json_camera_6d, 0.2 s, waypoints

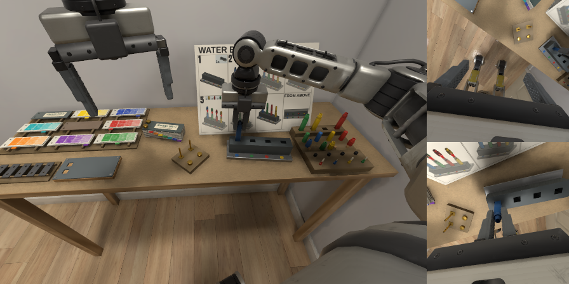R 78 -50 522, 0 71 71, 100 4 -4, 15. L -135 -72 290, 0 71 71, 91 -29 29, 110. Camera 446, 0 -71 -71
{"right": {"position": [0.078, -0.050, 0.522], "rotation": [0.054, -0.707, 0.705, 0.999, 0.035, -0.041], "gripper": 0.015}, "left": {"position": [-0.135, -0.072, 0.290], "rotation": [-0.410, -0.644, 0.646, 0.912, -0.290, 0.290], "gripper": 0.110}}

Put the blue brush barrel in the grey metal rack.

{"right": {"position": [0.078, -0.046, 0.526], "rotation": [0.055, -0.707, 0.706, 0.999, 0.036, -0.041], "gripper": 0.000}, "left": {"position": [-0.134, -0.072, 0.290], "rotation": [-0.410, -0.644, 0.646, 0.912, -0.290, 0.290], "gripper": 0.110}}
